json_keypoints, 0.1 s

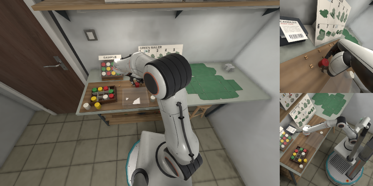R 580 298 64, 0 0 -100, 69 -72 0, 18, tips 22 39 176, 21 95 178, 9 62 92, -14 58 82, -31 58 74. Camera 14 171 697, 58 10 -81, 18 -98 0
{"arm": {"points": [580.0, 298.0, 183.8, 566.4, 311.7, 63.8, 592.9, 284.1, 63.8], "thumb": [21.7, 38.8, 176.4], "index": [21.3, 94.5, 177.8], "middle": [9.1, 62.1, 92.4], "ring": [-14.2, 58.0, 82.4], "little": [-30.6, 58.4, 74.4]}}

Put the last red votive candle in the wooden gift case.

{"arm": {"points": [577.2, 301.7, 213.9, 568.8, 310.3, 93.9, 585.2, 293.1, 93.9], "thumb": [22.5, 49.6, 173.7], "index": [22.7, 84.3, 175.4], "middle": [9.1, 62.6, 89.5], "ring": [-14.4, 58.6, 80.7], "little": [-30.5, 59.2, 72.4]}}
